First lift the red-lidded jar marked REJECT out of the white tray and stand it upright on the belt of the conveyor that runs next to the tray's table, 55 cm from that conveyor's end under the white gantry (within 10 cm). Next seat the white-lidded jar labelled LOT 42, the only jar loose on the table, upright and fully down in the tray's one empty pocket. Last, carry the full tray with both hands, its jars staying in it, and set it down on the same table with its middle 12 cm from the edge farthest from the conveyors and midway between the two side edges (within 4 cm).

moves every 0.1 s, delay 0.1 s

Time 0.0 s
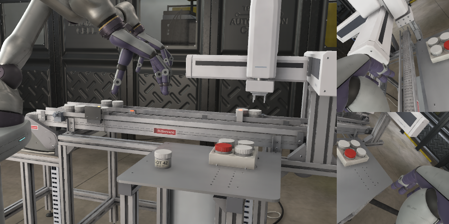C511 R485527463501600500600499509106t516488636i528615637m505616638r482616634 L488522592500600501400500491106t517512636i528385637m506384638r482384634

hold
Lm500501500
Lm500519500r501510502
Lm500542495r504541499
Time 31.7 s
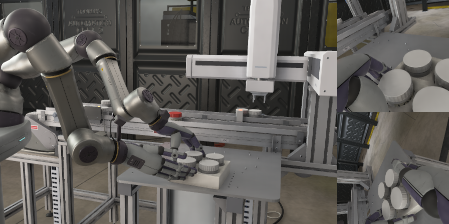C511 R502569483548491588575557465025t561614582i533659606m506654627r480644622 L519591507523594476421503438103t512507637i529381636m506395637r483392633

R493493487m500513489r499509493 Lt504523488i501489492m500481492r499485494
R490492485m500517484r499513487 L500500500t500520488i501488488m500485491r499487492
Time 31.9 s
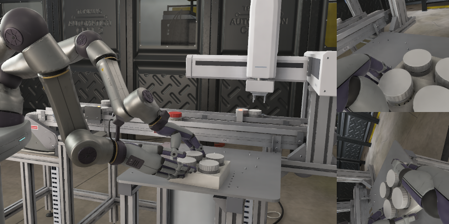C511 R501568481546489588576557468025t561614582i533659606m505653627r479646620 L519592506522594475421502439106t516519632i529377633m505379634r482379631

R488489485501499500500m500513486r499512488 L500489501t499516487i502486487m500484487r498482486
R488485485m500507492r499508491 L500478501t499509491i501489490m500489491
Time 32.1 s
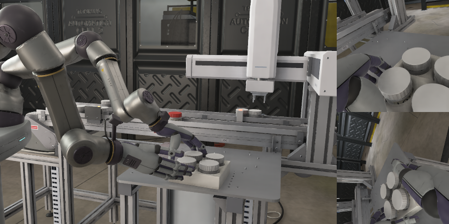C511 R499566478545488588576557468031t561614582i533659606m506665616r478655612 L519592506522594475421502439106t516533624i530368625m505370628r481371625

R488483485 L499466503500500501500t500504494i501493494m500491492r499491492
R487483487 L497458506500500503500r500497497
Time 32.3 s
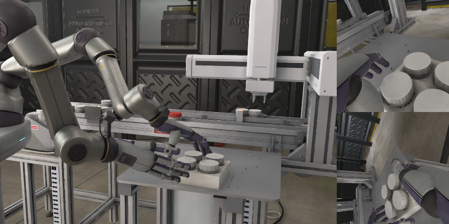C511 R497563475545488588576557469033t561614581i533659606m505669612r478659608 L519588506522594475421502439106t516538618i531362620m505362622r480361618

R488484490 L494454509500500505500
R491486491 L492456512501500507500r500499499
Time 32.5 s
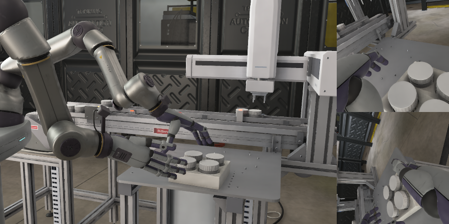C511 R493559472545488588576557469033t561614581i533659606m505670611r478660606 L518576508519595475421500439106t516539617i531359617m506358618r480358615

R493488493 L493463513501500506500
R494491495 L494472509501500504500
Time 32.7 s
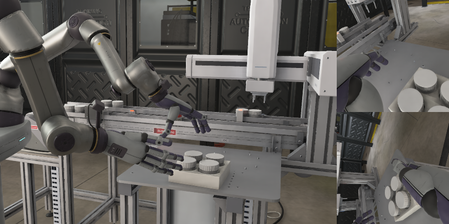C511 R492556470545488588576557469033t561614581i533659606m506670611r478660606 L516569511516596475421497439106t516538617i531359617m506358618r480358615

L496484506
R499499499
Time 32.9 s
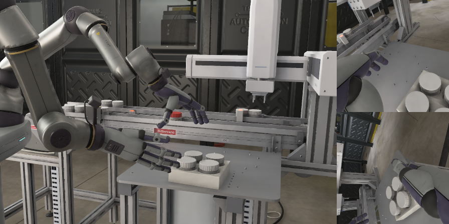C511 R490554469545488589576557469033t561614581i533659606m506670611r478660606 L515563513513596476421495439106t516538617i531359617m506358618r480357614

L500500500500500501500
hold
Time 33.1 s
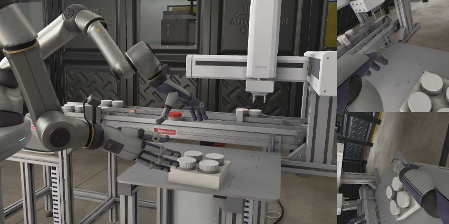C511 R490554469545488589576557469033t561614581i533659606m505670611r478660606 L514561513512596476421495438106t516538617i531359617m506358618r480357614

hold
hold
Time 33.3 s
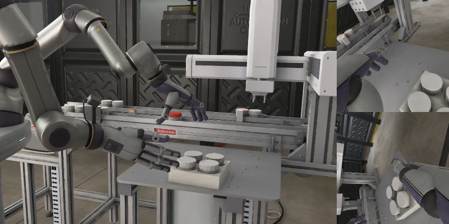C511 R490554469545488589576557469033t561614581i533659606m506670611r478660606 L514561513511596476421494439106t516538617i531359617m506358618r480357614

hold
hold
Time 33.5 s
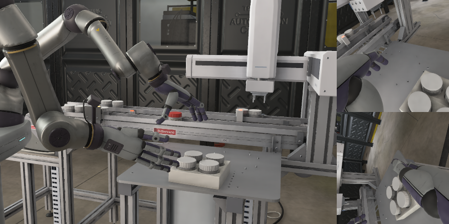C511 R490554469545488589576557469033t561614581i533659606m506670611r478660606 L514561513511596476421494439106t516538617i531359617m505358618r480357614

hold
hold
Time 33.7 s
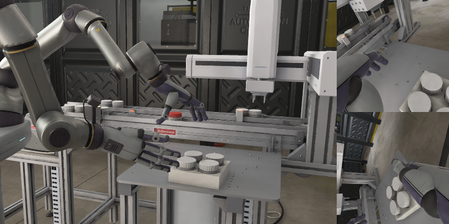C511 R490554469545488589576557469033t561614581i533659606m506670611r478660606 L514561513511596476421494439106t516538617i531359617m506358618r480357614

hold
hold
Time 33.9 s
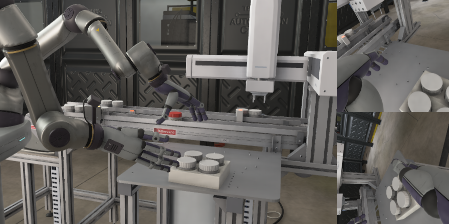C511 R490554469545488589576557469033t561614581i533659606m506670611r478660606 L514561513511596476421494439106t516538617i531359617m506358618r480357614

hold
hold
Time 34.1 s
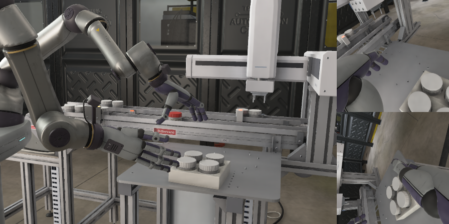C511 R490554469545488589576557469033t561614581i533659606m506670611r478660606 L514561513511596476421494439106t516538617i531359617m506358618r480357614

done
